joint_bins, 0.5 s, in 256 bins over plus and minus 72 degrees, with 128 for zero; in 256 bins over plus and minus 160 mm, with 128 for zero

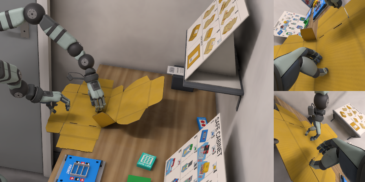R joints 119 5 52 112 32 43 -15, 516 64 844, 33 20 -92, 85 36 38, 40, tips 13 13 104, 17 66 105, 3 65 105, -10 66 102. L joints 116 16 15 71 -9 -24 -60, 639 180 796, 6 10 -99, -63 78 4, 31, tips 13 -18 104, 18 -64 105, 4 -61 105, -10 -61 102. Torso joints 614. Base. Camera 898 -1205 1812, -5 84 -54, 99 13 10

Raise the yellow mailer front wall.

111 107 127 127 143 160 144 126 128 128 128 128 128 128 128 128 128 128 128 128 128 128 128 128 128 128 128 126 128 128 128 128 131 129 128 128 128 128 128 128 127 128 128 128
